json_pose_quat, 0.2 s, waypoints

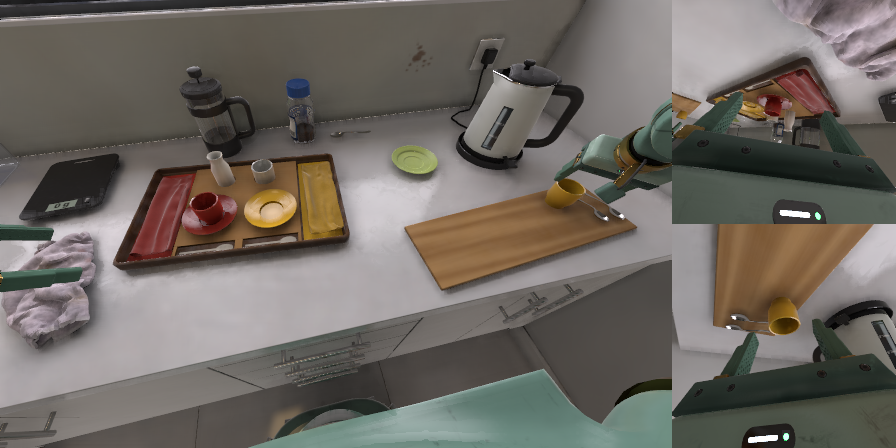R 429 -598 108, 36 -34 -87, 70 72 0, 76. L 445 366 131, 42 -49 -76, 76 65 0, 109. Base. Head -12 52. Camera 165 -15 453, 60 -13 -79, -21 -98 0
{"right": {"position": [0.429, -0.598, 0.108], "rotation": [0.239, 0.363, 0.895, -0.094], "gripper": 0.076}, "left": {"position": [0.445, 0.366, 0.131], "rotation": [0.311, 0.393, 0.853, -0.145], "gripper": 0.109}, "base": [0.000, 0.000, 0.000], "head": [-0.209, 0.907]}

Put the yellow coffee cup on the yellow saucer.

{"right": {"position": [0.449, -0.624, 0.077], "rotation": [0.237, 0.383, 0.887, -0.100]}, "left": {"position": [0.446, 0.365, 0.131]}, "head": [-0.210, 0.907]}
